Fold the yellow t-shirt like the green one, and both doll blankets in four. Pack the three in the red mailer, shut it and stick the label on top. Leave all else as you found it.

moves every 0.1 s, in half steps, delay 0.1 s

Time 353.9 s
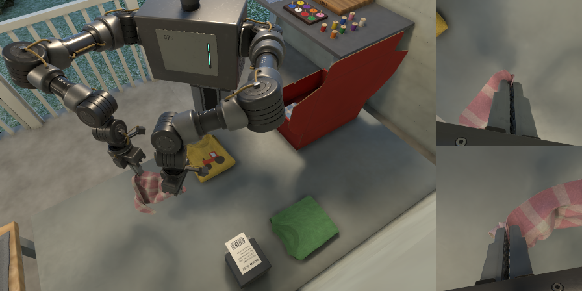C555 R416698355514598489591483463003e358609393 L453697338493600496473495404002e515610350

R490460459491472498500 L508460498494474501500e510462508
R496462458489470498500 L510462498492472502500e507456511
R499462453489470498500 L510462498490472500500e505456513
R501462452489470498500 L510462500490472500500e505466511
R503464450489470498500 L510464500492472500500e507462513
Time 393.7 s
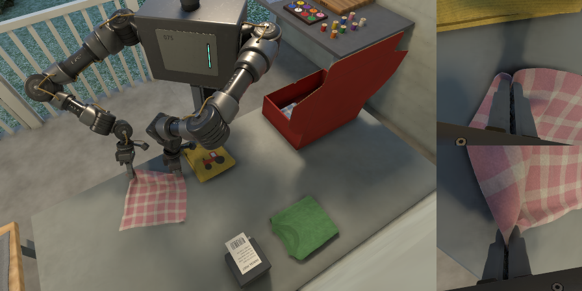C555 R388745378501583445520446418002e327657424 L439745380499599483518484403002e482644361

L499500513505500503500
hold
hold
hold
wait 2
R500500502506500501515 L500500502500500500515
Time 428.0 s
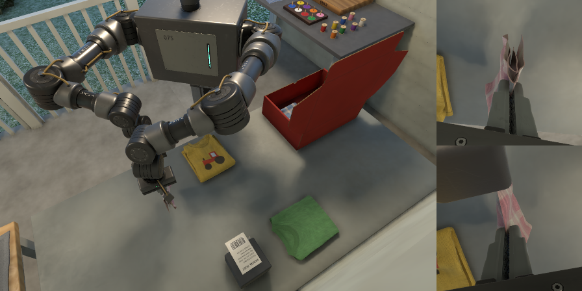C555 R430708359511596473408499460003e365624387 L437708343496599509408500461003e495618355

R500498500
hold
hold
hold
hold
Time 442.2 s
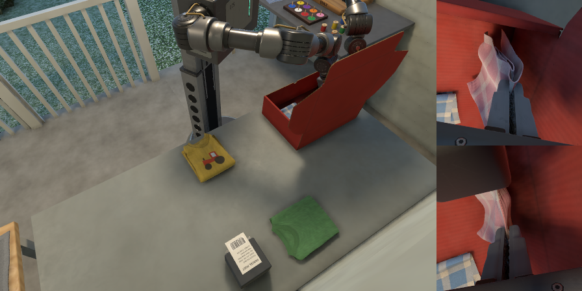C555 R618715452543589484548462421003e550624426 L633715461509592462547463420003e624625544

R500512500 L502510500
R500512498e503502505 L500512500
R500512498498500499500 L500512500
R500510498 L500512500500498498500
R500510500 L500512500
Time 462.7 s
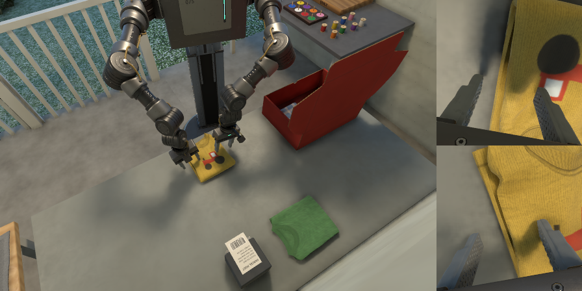C555 R454744393515598509587482547064e406639421 L489744412484598492413482453060e544644448

hold
hold
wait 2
R500500500 L500500500
R500502500 L500504498
R502506500 L498506499
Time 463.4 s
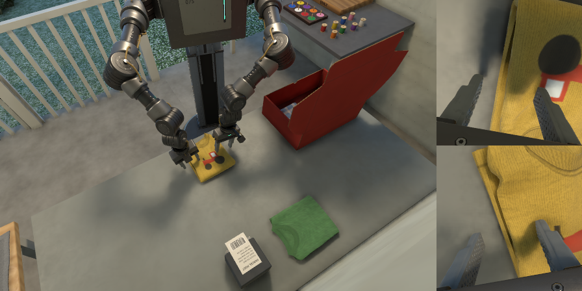C555 R454745393515598509587482547060e406639421 L489745412484598491413482453060e544644448

R502508501 L498508500
R502508501 L498506500
R500506502 L500506500
R500506502 L500506500
R500508502 L498508500
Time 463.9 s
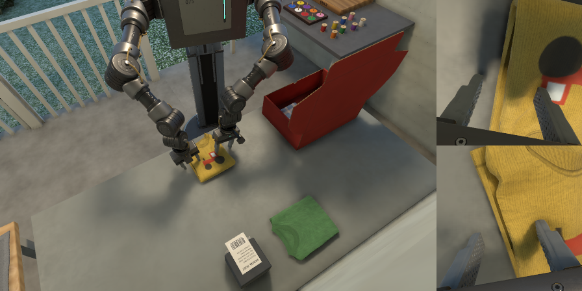C555 R454746393515598509587482547060e406640422 L488746412484598491413482453060e543646448

L498506500
hold
R500500500
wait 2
R500502500 L500502500
R502504500 L500504500
R502506500 L500506500
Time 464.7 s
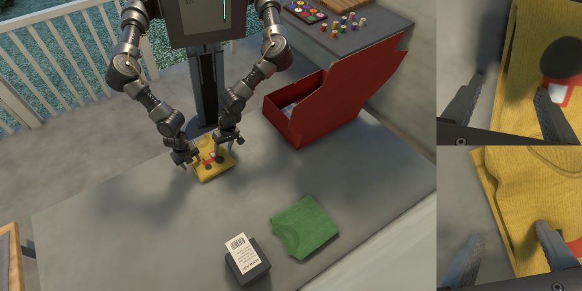C555 R454747394515598509587482547060e407641422 L488747412484598491413482453060e542647448

R502506501 L500506498
R500506502 L498508500
R500506502 L498508500
R500508500 L498508500
R502508500
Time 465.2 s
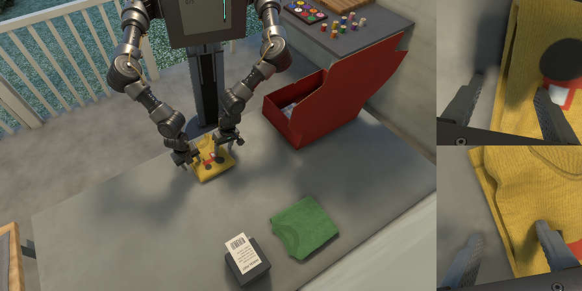C555 R455749394515598509587482547060e407642422 L488749412484598491413482453060e542648448

R502508500
hold
hold
hold
hold
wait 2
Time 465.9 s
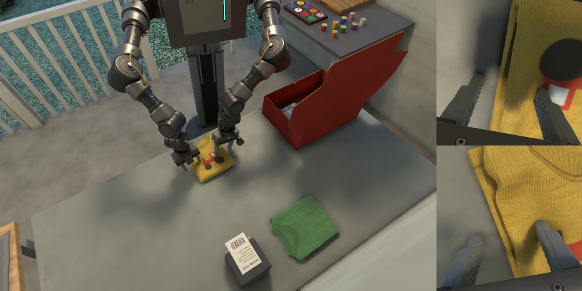C555 R455749394515599508587483547060e408642422 L488749412485598491413483453060e541648448

R502508500501498498495 L498506500500500502495
R502508501 L498508499
R504506501501500498489 L495508497500500502489
R509506504 L493506496499500504500
R507504503501500498493 L493504496499500504494
R507504504501498496500 L490506494497500505500
R505506503501500496494 L493504496497500505494
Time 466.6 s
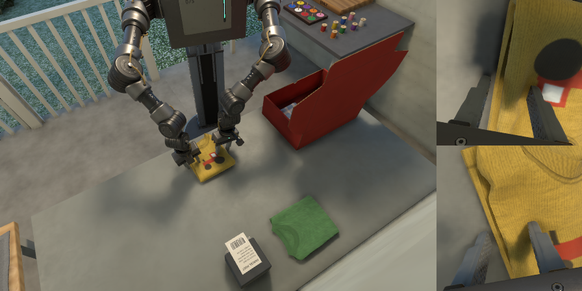C555 R456749394516598509586482547042e408643422 L487749411484598491414482453043e541648449

R507506503503500495500 L490504494
R504506501503500495494 L493504496497500505492
R507506503503500495500 L490504494497500507500
R505506503503500495492 L495504495497500507495
R507506504505500495500 L492504494496500509500
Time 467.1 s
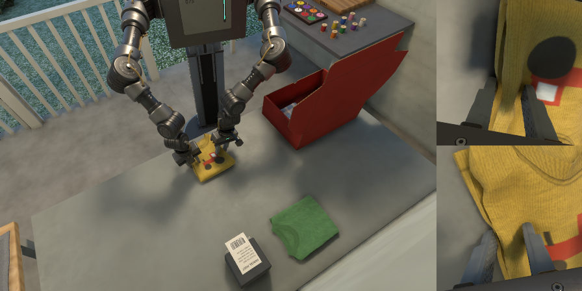C555 R457749395520597511585477547031e406644422 L485749411481597489414478454030e542649449

R503506503504502493495 L495504495494500510494
R505506503506502490500 L492504494494500510500
R504508501506500490490 L493504496494500510492
R505508503506500490490 L492506494494500512500
R503508503506500490493 L495506497494500512494
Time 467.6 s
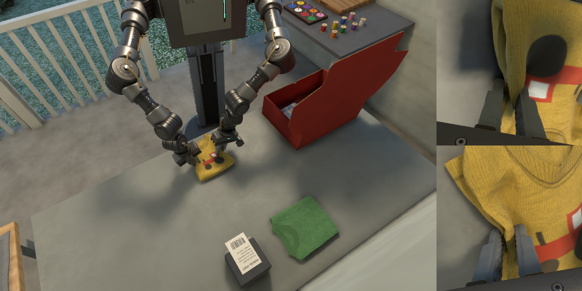C555 R459749396528595515583469546014e404645422 L483749410473595485416469455013e547651450

R503508503506500490500 L497504497496500509500
R500508502506500492495 L497506497496500507495
R500506502505500495495 L497504497497500505495
R500506502501500498495 L498504499499500502495
L500506500500500502495
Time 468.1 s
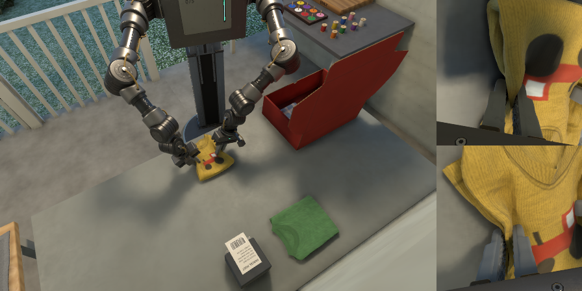C555 R460749396535592519580461544010e402647423 L483749409466592481419461456009e552653451

hold
hold
hold
hold
R500502500 L500498498
R500494502 L500492498
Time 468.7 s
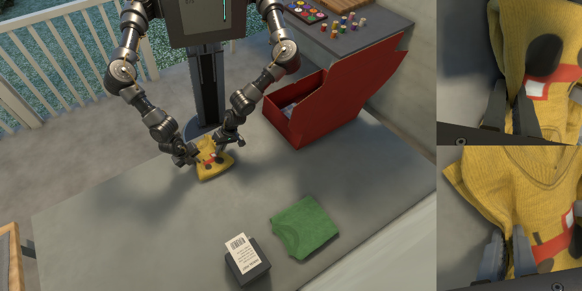C555 R460749396535592519580460545010e402647423 L483749409465592481420460456009e552653451

R500486502 L500482498
R500478502 L500476500
R500472502 L500470500
R500468500 L498470500
R502468500 L498468499
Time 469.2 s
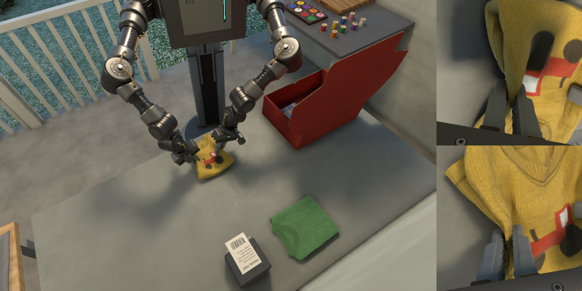C555 R460744397535592519580461544009e400644422 L482744409465592481419460456009e553650450

R502470500 L500468498
R502470501 L498470500
R500470502 L498470500
R500476502 L500476500
R500482500 L500482500
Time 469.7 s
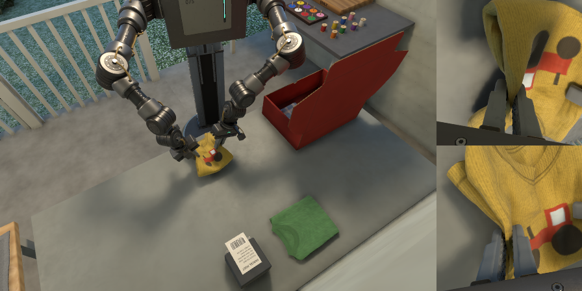C555 R460737397535592519580461544009e398639422 L482736409465592481419460456009e555645450

R500490500
R500496500 L500496500
L500498500
hold
hold
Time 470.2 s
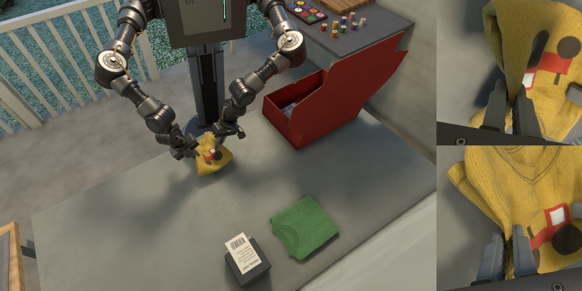C555 R460735397535592519580460544009e397637422 L482735409465592481419460456009e555643450

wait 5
R500498502 L500498502
R501484506500502500500 L503486503500502500500
R504468509500506500500 L506468507500504500500
R506446519500508500500 L509446514500508500500
R510432526502508500500 L513434522500510500500
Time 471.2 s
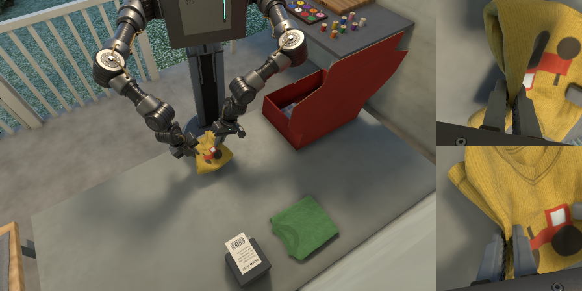C555 R461732398535592518581461543009e396635422 L483732409465592481419460457009e556641449

R512426532502510500500 L514426525500510500500e530440503
R516428535502510500500 L517428527500510500500
R515432538500510500500 L517432529500510500500
R515436538500510500500e481456506 L519436528500510502500
R515440540500512500500e485462508 L521442530500512502500
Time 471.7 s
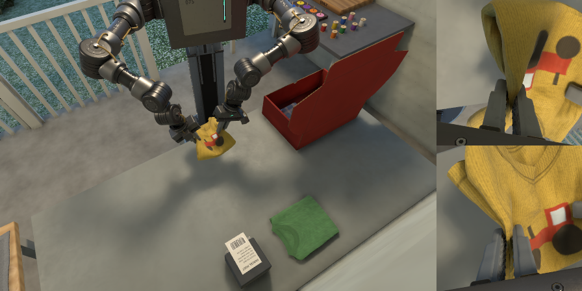C555 R464715405536592515584461536009e389626423 L486715415464592484416460464009e564628451

R519444545502514500500 L520444532500514500500
R520450549502514500500 L523448536500516500500
R522448548502516500500 L523448538500518500500
R522452552502516500500 L524452542502518500500
R525452556500518500500 L526452543502518500500
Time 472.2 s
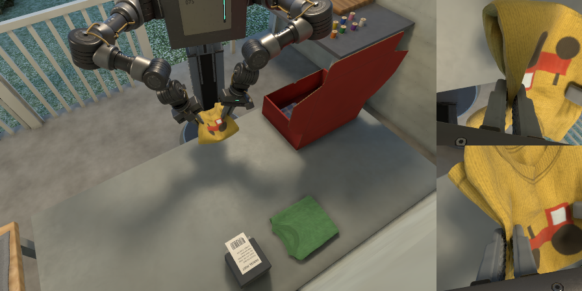C555 R468701416538592511588461526009e385618425 L492701423462592488412460474009e573618455

R526456558500518500500 L527454545500518500500
R527456562500518500500 L529456547500518502500
R526460566502516500500e523466501 L529460547500518500500e535462529
R528464565502516500500 L530466549500518500500
R523472556502514500500 L524472542500516500500
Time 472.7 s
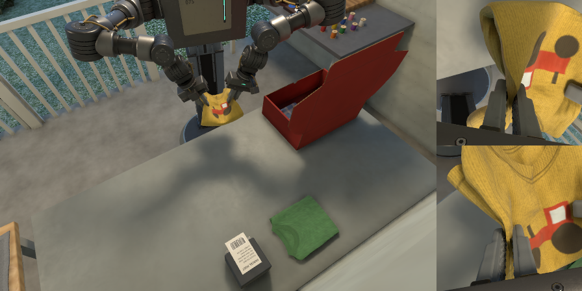C555 R474690431539592505591461513009e388611426 L499690435461592494409460487008e582610461

R518480541500510500500 L518480533500512500500
R509490522500506500500 L510490516
hold
R500500500502502500500
hold
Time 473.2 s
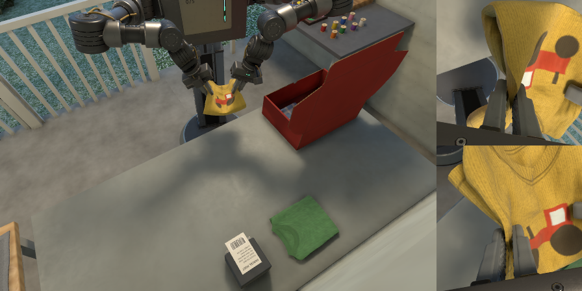C555 R478686440539592502592461506009e393606426 L503686441460592497408460494008e587606465

L500500502500502500500
hold
hold
hold
hold
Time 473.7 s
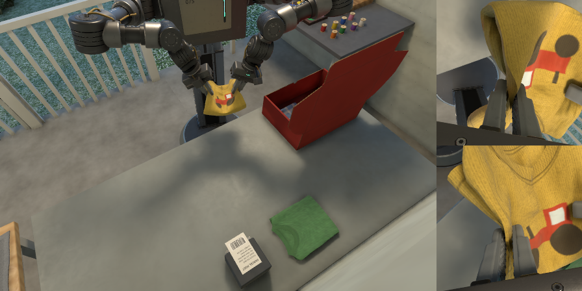C555 R478686440539592503592461506009e393606426 L503686441461592497408460495008e587606465

hold
B501500506
L500498500 B503500517
B506500530
L504500499 B508500542
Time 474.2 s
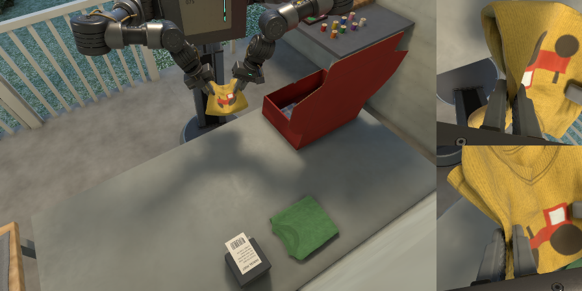C555 R481686439540592504591460509009e395606424 L506686442461592496408461492008e588606467

B510500553
R504500499 B512501563
R502500501500500500500 L502500501 B513501570
R502500501 B514501575
L502500501500498500500 B515501578
